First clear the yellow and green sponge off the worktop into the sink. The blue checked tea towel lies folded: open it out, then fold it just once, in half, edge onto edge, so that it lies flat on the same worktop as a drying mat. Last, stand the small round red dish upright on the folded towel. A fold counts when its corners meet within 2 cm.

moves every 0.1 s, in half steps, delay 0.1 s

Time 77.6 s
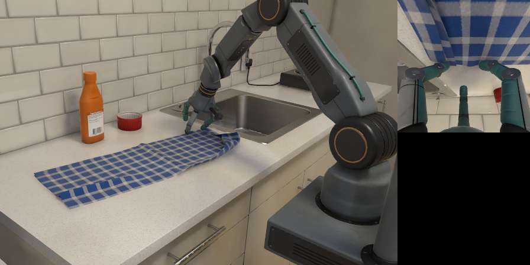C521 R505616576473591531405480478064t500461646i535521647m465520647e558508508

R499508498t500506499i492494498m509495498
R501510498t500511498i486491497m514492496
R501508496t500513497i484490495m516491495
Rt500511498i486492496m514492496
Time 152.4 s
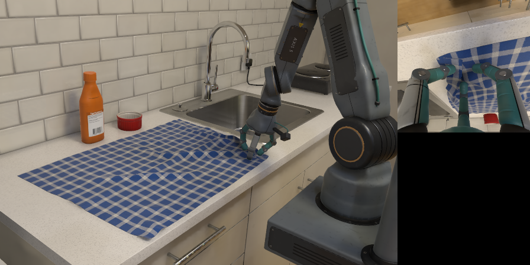C521 R552618526483597520403488479040t500473644i525514645m474515646e579486486

R499502511t500471503i517509502m495503500
R499500511t500470503i518511502
R499502511t500469503i519511502m496502500
R497502511t500471502i519510502m496502500
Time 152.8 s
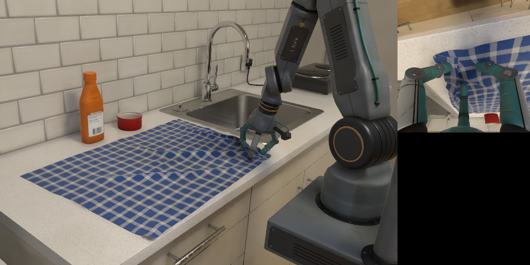C521 R553618528484597520403488479055t500464644i531518645m469518646e580486487

R495502512t500470501i521511501m495503500
R493502512i521510501
R493502512t500469501i523511501m495503500
R493502512i523511501
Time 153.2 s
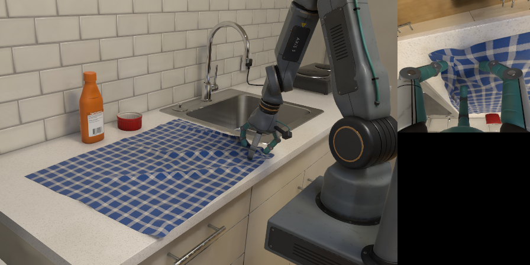C521 R553618529484597520403488479068t500457644i535522645m464521646e580486487

R494502514t500469500i526512500m495503500
R494502514t500469500i526512500
R494502514t500469499i527512499m496503500
R493502512t500469499i518507501m501500500
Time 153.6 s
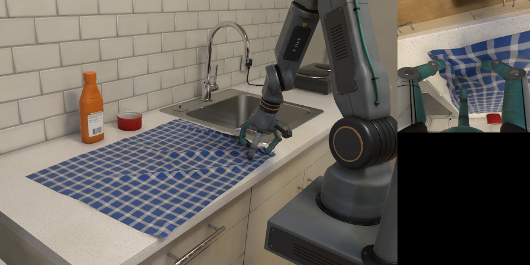C521 R554617530484597520403489479079t500451645i540525645m459523646e581486488

R493502512t500481501i507502502m505497500
R493502511t500490501i503500502m503498500
R493502512t500493501i505501501m496502500
R492502515t500495501i507502501m490505500
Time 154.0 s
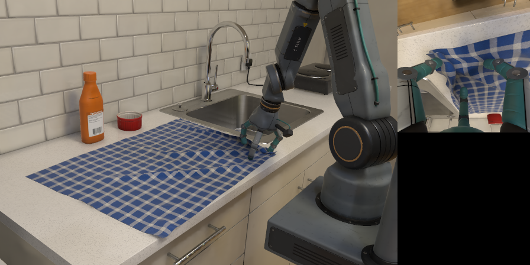C521 R555617531485597520403489479081t500448646i542526645m462522647e581486488

R491502517t500495501m491505500
R491500517t500489502i511503502m491505500
R489500518t500491502i507500502m499501500
R491500517t500481501i514504501m494503500
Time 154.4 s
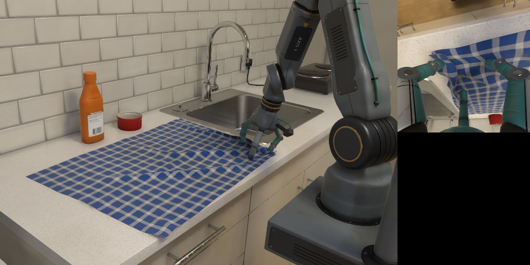C521 R555617532485597519403489480089t500451645i545528645m452528647e581486489

R492502515t500487501i509501502m500501500
R493502512t500479499i516506500m493504500
R493502511t500487499i512504500m498501500
R493502511t500485498i517507499m493504500
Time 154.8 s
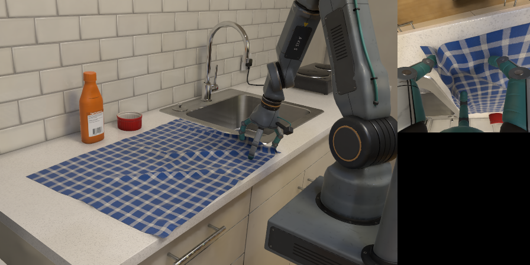C521 R555617534484597518403488479110t500432647i553530647m447531647e582487490

R495502510t500494499i514506499m497502500
R496504507t500492498i517509497m493504499
R498502507t500497499m496502500
R498502507t500495499i510505498m494503500
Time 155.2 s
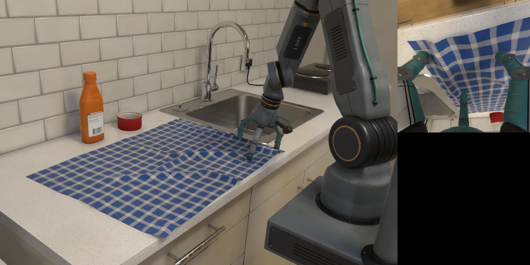C521 R555617536483597518403487479134t500421645i568538645m441534647e582487491

R500500508m495503500
R500500508t500497500i503502500m495503500
R500498508i502501501m495503500
R498498509t500500501i500500501
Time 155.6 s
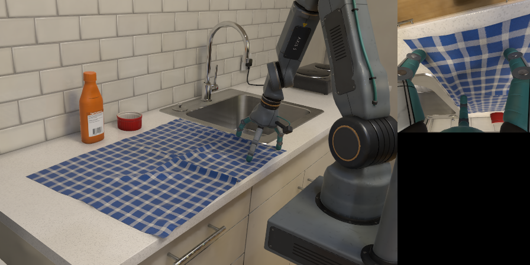C521 R555617537484597519403488479142t500417644i575543644m436537647e582487491

R499498511t500501502i498499501m497502500
Rt500502502i496498502m499501500
R500500506t500503502i495497502
Ri496498502
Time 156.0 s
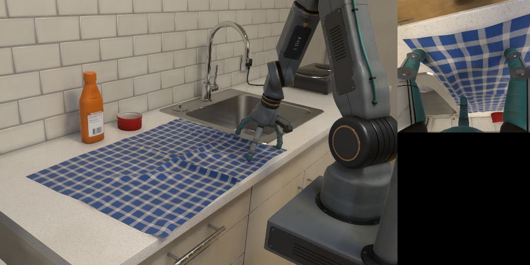C521 R556617538484597519403488479142t500417645i575543644m431540647e582487491

Rt500507503i491495504m506497502
Rt500510503i487492505m511494503
Rt500511503i485490506m512493504
Ri487491505
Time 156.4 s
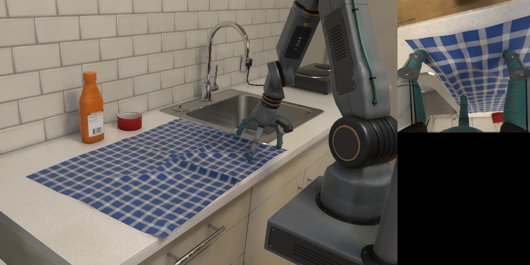C521 R557617538484597519403488479139t500420647i570542646m438536649e583487491

Rt500507502i491493504m502498501
Rt500504501i495495502m497501499
Rt500503500i497496501m495503498
R491494505t500502500i498497501m495503498
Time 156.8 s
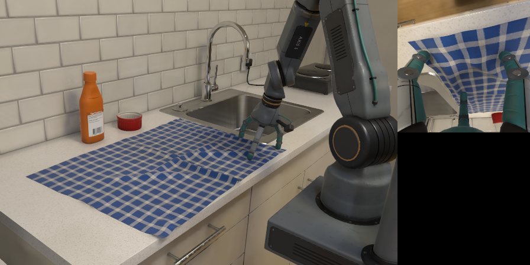C521 R557616538484597518403488479133t500423647i567541647m441534650e583487491

R493470504i498497500m496502498
R492446502
R498428501t500497499i502501499m493504498
R500434500t500496500
